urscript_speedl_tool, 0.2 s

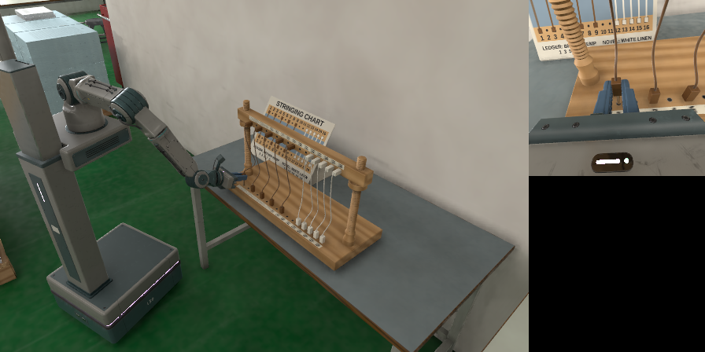R -91 880 1329, 72 35 60, 64 0 -77, 13. Base. Camera 977, 0 55 83, 100 0 0

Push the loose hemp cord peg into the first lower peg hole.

speedl(in_tool([-0.015, -0.001, 0.004, 0.00, 0.00, 0.00]), a=5)
rq_move(255)
set_base([0.000, 0.000, 0.00])
